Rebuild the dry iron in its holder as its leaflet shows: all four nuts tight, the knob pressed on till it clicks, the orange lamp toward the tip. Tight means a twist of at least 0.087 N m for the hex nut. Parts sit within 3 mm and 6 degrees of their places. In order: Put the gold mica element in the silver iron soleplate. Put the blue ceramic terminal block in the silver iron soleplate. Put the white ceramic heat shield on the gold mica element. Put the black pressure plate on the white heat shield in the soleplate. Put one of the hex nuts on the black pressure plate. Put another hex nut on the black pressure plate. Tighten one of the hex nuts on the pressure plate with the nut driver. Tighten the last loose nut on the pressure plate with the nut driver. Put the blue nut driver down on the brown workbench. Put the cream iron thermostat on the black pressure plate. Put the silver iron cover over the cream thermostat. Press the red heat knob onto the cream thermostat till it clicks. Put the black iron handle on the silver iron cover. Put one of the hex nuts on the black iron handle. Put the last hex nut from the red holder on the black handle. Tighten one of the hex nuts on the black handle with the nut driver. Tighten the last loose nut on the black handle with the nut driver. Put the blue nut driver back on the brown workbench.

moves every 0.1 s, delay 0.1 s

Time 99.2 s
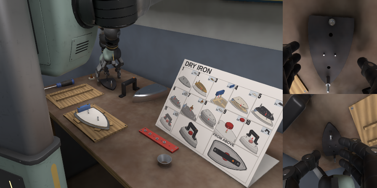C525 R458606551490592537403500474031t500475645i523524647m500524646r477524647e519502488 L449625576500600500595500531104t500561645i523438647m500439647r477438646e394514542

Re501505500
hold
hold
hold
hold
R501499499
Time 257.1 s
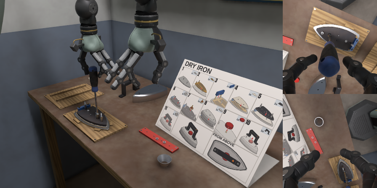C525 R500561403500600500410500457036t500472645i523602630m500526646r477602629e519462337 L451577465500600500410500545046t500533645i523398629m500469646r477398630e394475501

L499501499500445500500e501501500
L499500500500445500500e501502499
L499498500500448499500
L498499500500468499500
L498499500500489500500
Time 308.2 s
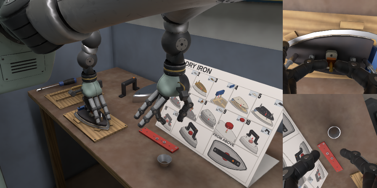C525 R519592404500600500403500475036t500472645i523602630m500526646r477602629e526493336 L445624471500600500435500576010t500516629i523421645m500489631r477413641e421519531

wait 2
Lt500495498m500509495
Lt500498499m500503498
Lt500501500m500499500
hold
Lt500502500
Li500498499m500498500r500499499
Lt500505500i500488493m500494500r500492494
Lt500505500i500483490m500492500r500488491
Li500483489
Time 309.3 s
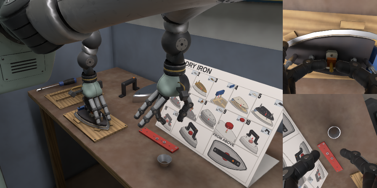C525 R519592404500600500403500475036t500472645i523602630m500526646r477602629e526493336 L445625471500600500435500576014t500519629i523419644m500487631r477412640e421519531

Lt500501500i500488491r500491493
Li500492493
Lr500496497
L499498500i500497497
L499491500
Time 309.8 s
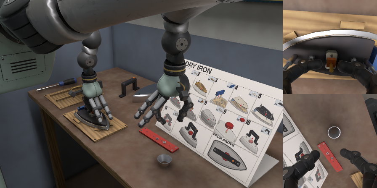C525 R519592404500600500403500475036t500472645i523602630m500526646r477602629e526493336 L445625471500600500435500576024t500522629i523399631m500480631r477398630e421519531

L499482500i500499499r500499499
L499473500
L498468500r500498498
L498471500
L498480499i500499500
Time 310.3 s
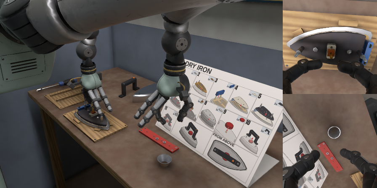C525 R519592404500600500403500475036t500472645i523602630m500526646r477602629e526493336 L445614471500600500435500576024t500522629i523398629m500480631r477399631e419512532

L498490500
hold
hold
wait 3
L498500499
hold
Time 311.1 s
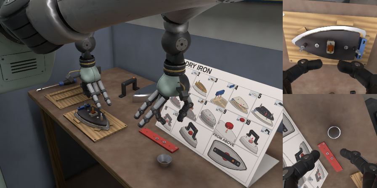C525 R519592404500600500403500475036t500472645i523602630m500526646r477602629e526493336 L445609471500600500435500576024t500522629i523397629m500480631r477399631e419508532

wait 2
Lt500502502i500502501m500498502r500499499
Lt500513511i500508506m500487510r500506504
Lt500533518i500518512m500467517r500512509
Lt500545514i500523514m500458513r500518511
Lt500539507i500521512m500463506r500519510
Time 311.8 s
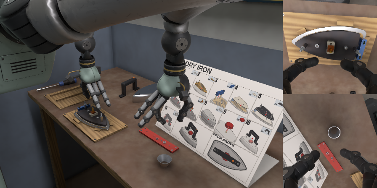C525 R519592404500600500403500475036t500472645i523602630m500526646r477602629e526493336 L445609470500600500435500576048t500533640i523405635m500467642r477407637e419508532

Lt500524500m500479500r500512505
Lt500514497m500488498r500505501
Lm500494499r500499498
Lr500496497
L500494501r500496497
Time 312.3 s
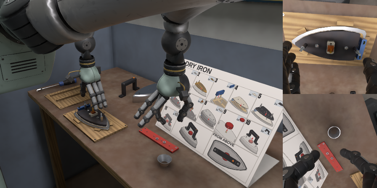C525 R519592404500600500403500475036t500472645i523602630m500526646r477602629e526493336 L445609470500600500435500576126t500573646i523426647m500428647r477430650e419508532

L502484503r500496497e496482501
L506482508500508500500t500497500i500504500m500504500r500499496e494476501
L512488515500522500500t500495502i500503501m500502501r500497497e491482503
L519494522500533500500t500484505i500507502m500507502r500504499e490490504
L525498528500540500500t500499499i500501499m500501499r500498497e493494502
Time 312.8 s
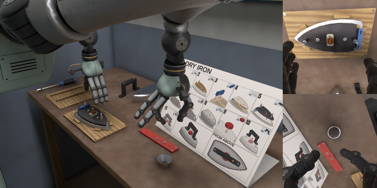C525 R519592404500600500403500475036t500472645i523602630m500526646r477602629e526493336 L448603474500600500448500586126t500573645i523429647m500429647r477431649e417500532

L529500532500544500500t500495502i500503501m500503501r500500499e496495501
L530500533500544500500t500484503i500508502m500508502r500506502e498493500
L530499533500545500500t500503499i500499500m500499500r500499500e502492497
L529498532500544500500t500507497i500497498m500497498r500498499e505492495
L529498531500544499500e508492493
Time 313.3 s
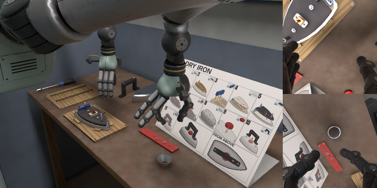C525 R519592404500600500403500475036t500472645i523602630m500526646r477602629e526493336 L464603491499600500525500597107t500560649i523435649m500435649r477434649e415496532

L529498531500545499500
L529499531500545499500r500499499
L529501531501545499500
L529500531501544499500
L529499531500544500500e519502487
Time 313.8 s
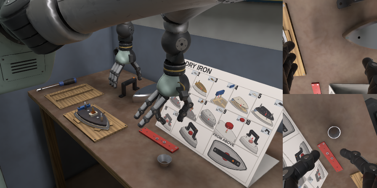C525 R519592404500600500403500475036t500472645i523602630m500526646r477602629e526493336 L481603508500600500589501545124t500571645i523430646m500430646r477430647e420493528

L529499531500545500500e518510489
L527499531500545499500e518515490
L527499531500544499500e520516487
L527500531501544499500e524519483
L525503526501540499500e525524481
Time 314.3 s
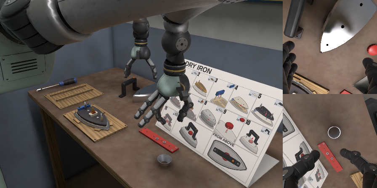C525 R519592404500600500403500475036t500472645i523602630m500526646r477602629e526493336 L498602525499600499593500464124t500571645i523430646m500430646r477430647e430497521

L520508521501532499500e523528481
L512513513501520500500e519528485
L505516507500509500500e514525487
L501513503e509517491
L499506501e504508496
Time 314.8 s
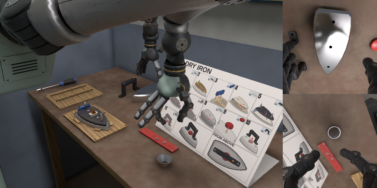C525 R519593404500600500403500475036t500472645i523602630m500526646r477602629e526494336 L508608534499600500565500424124t500571645i523430646m500430646r477430647e440510512

Re501498504 Le502504497
hold
hold
hold
hold
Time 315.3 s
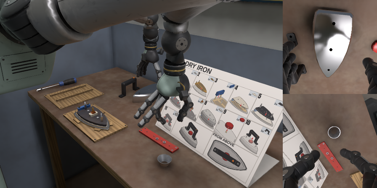C525 R519592404500600500403500475036t500472645i523602630m500526646r477602629e526493336 L508610535499600500565500424124t500571645i523430646m500430646r477430647e441511512

hold
L498498499
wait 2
L497499500
hold
L498500500
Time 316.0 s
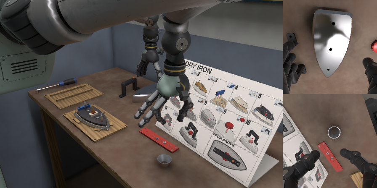C525 R519592404500600500403500475036t500472645i523602630m500526646r477602629e526493336 L509610535499600500565500424124t500571645i523430646m500430646r477430647e441511512

L498509499500501499500
L497518498
L498524498500501500500
L499525498500501500500
L499523500
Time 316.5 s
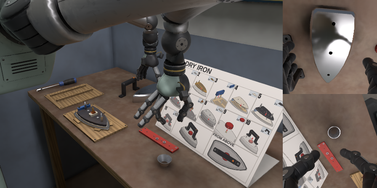C525 R519592404500600500403500475036t500472645i523602630m500526646r477602629e526493336 L508617534500600500564500423124t500571645i523430646m500430646r477430647e441516511

L498520501
L497518500
L497515500
L498512499
L498507499
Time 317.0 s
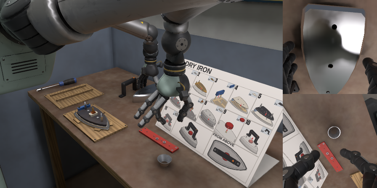C525 R519592404500600500403500475036t500472645i523602630m500526646r477602629e526493336 L509628534500600500564500423124t500571645i523430646m500430646r477430647e443525507

L498503499
hold
hold
Lt500498500i500502500m500502500r500502500
Lt500495500i500506500m500506500r500505500
Lt500491500i500509500m500509500r500508500
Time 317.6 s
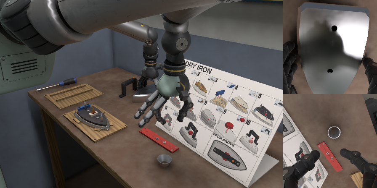C525 R519592404500600500403500475036t500472645i523602630m500526646r477602629e526493336 L509630534500600500564500423123t500571645i523431646m500430646r477431647e444527506

Lt500490500i500510500m500510500r500510500
Lt500491500i500510500m500510500r500511500
Lt500493500i500511500m500511500r500511500
Lt500494499i500501500m500511500r500511500
Lt500507499i500499500m500499500r500511500
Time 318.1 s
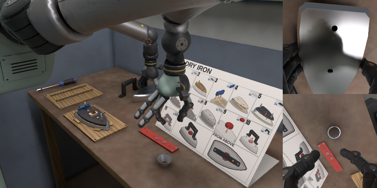C525 R519592404500600500403500475036t500472645i523602630m500526646r477602629e526493336 L509630534500600500564500423098t500560645i523443646m500444646r477445647e444527506

Lt500499501i500503501m500502501r500499500
Lt500488502i500509501m500506501r500502500
Lt500477502i500513501m500512501r500507501
Lt500476501i500513500m500512500r500510500
Lt500475500i500517500m500516500r500513500
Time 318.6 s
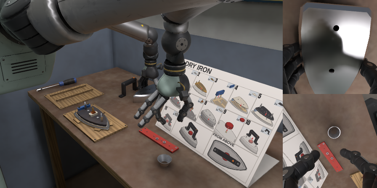C525 R519592404500600500403500475036t500472645i523602630m500526646r477602629e526493336 L509630534500600500564500423096t500560645i523445647m500447647r477450647e444527506

hold
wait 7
L497489499
L497477500
L497463501
L497454498
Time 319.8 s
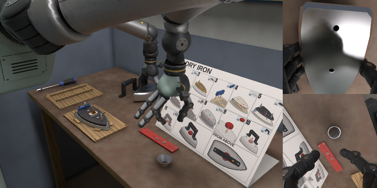C525 R519592404500600500403500475036t500472645i523602630m500526646r477602629e526493336 L509626534500600500564500423095t500560645i523446647m500447647r477451647e443523509

L495448496
L489451491500498500500
L479467481499487500500
L470483471499477500500
L464493467500473500500
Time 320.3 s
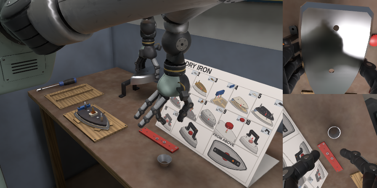C525 R519592404500600500403500475036t500472645i523602630m500526646r477602629e526493336 L504603530501600500570500428095t500560645i523446647m500447647r477451647e434504519

L462496465500472500500
L462498463499473500500e476498517
L461499462499473500500e481496512
L461499462499473501500e485492508
L461500461499473501500e487495507
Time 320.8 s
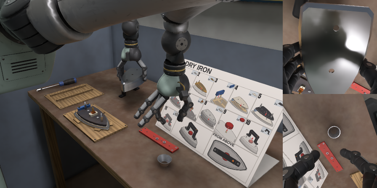C525 R519592404500600500403500475036t500472645i523602630m500526646r477602629e526493336 L484601511501600501596499472095t500560645i523446647m500447647r477451647e418501531

L460499462499473500500e487500507
L460498463499473500500e491498504
L462498465499473501500e495492501
L463499465500473501500e500498500
L462500462500472501500e503505500
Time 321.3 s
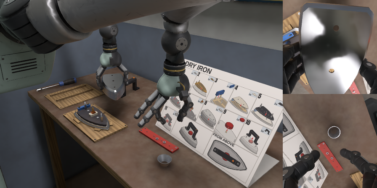C525 R519592404500600500403500475036t500472645i523602630m500526646r477602629e526493336 L463601491501600500597499523095t500560645i523446647m500447647r477451647e412498534

L463501462499473500500e505506499
L466508469499477500500e508509497
L472514476500482501500
L483517486500490501500
L493517495
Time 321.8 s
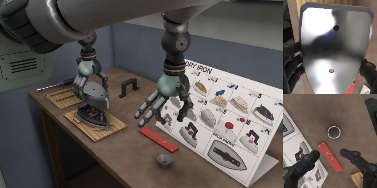C525 R519592404500600500403500475036t500472645i523602630m500526646r477602629e526493336 L445604473500600501578499563095t500560645i523446647m500447647r477451647e416503533

L498510499
hold
hold
hold
hold
